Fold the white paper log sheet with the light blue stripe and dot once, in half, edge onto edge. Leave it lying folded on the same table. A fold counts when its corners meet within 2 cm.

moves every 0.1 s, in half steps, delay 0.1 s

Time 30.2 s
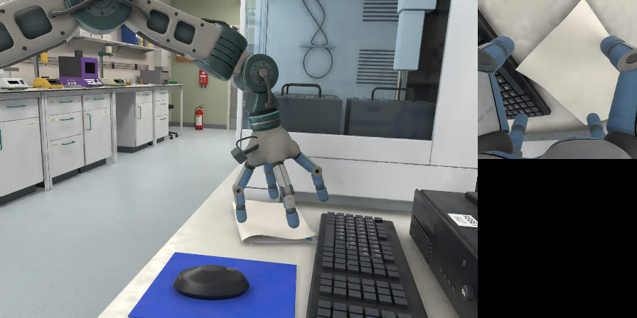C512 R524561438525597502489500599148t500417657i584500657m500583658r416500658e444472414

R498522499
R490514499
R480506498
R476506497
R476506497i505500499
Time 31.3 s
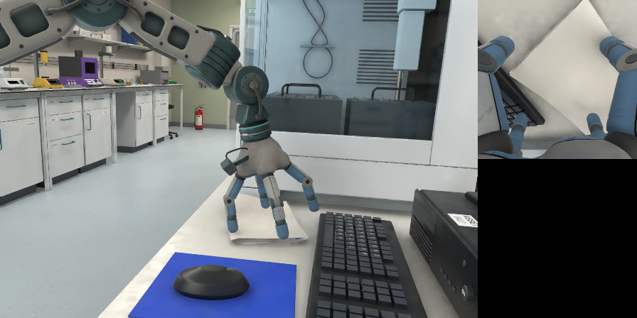C512 R519565437525597503489500599148t500417657i583500658m500583658r416500658e443470413

R500486500i504500499
R494462498i502500499
R482438497501500496500i498500500e470460483
R466424496502500494500i497500501e455446476
R447422495500500494500
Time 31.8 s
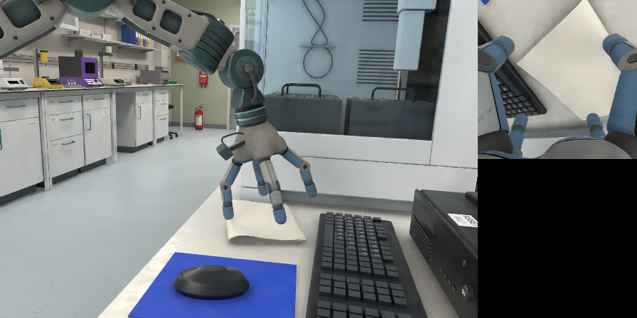C512 R517556437527596503489500599148t500417657i586500657m500583658r416500658e439465412

R437426496500500494500
R429432500500500494500i499500500
R424440502500500492500
R421448506500500492500
R432462505502500494500
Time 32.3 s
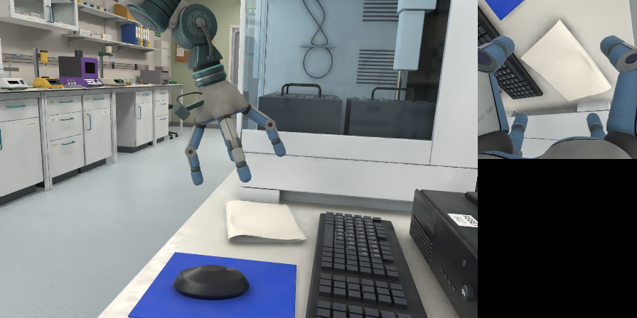C512 R499537436535594504489500599148t500417657i584500658m500583658r416500658e421448404

R453478503501500496500
R474490503
hold
R498500501
R500500500
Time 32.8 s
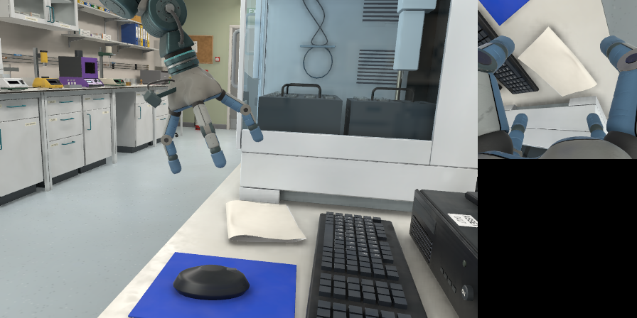C512 R490533437538593504489500599148t500417657i583500658m500583658r416500658e410442401

hold
hold
hold
hold
hold
